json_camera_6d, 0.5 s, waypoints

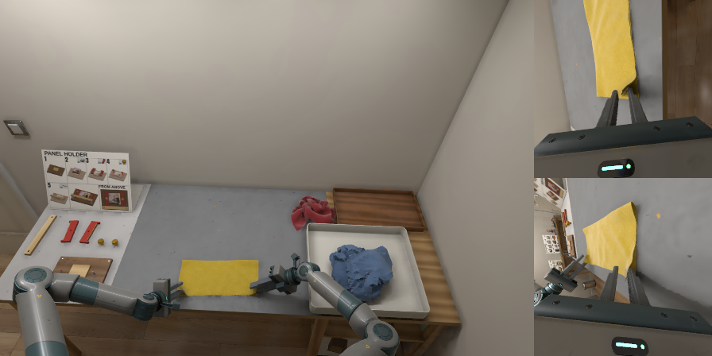R -48 449 1419, -79 38 48, 59 68 43, 22. L -359 449 1416, 20 6 98, 3 100 -6, 22. Base. Camera 1349, 2 -71 -70
{"right": {"position": [-0.048, 0.449, 1.419], "rotation": [0.164, -0.624, 0.764, 0.588, 0.684, 0.432], "gripper": 0.022}, "left": {"position": [-0.359, 0.449, 1.416], "rotation": [0.979, -0.042, -0.199, 0.030, 0.997, -0.064], "gripper": 0.022}, "base": [0.000, 0.000, 0.000]}

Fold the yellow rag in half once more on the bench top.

{"right": {"position": [-0.018, 0.446, 1.409], "rotation": [0.181, -0.618, 0.765, 0.634, 0.668, 0.389], "gripper": 0.022}, "left": {"position": [-0.365, 0.464, 1.384], "rotation": [0.978, -0.051, -0.201, 0.025, 0.991, -0.131], "gripper": 0.022}, "base": [0.000, 0.000, 0.000]}
